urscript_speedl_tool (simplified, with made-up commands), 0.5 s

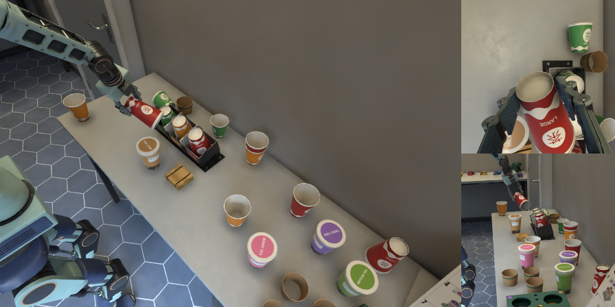R -327 675 765, 4 92 39, 46 -36 81, 57. Base. Camera 915, 5 78 63, 100 -6 0

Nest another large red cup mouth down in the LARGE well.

speedl(in_tool([-0.165, 0.054, -0.119, -0.23, 0.60, 0.31]), a=5)
rq_move(151)
set_base([0.000, 0.000, 0.000])
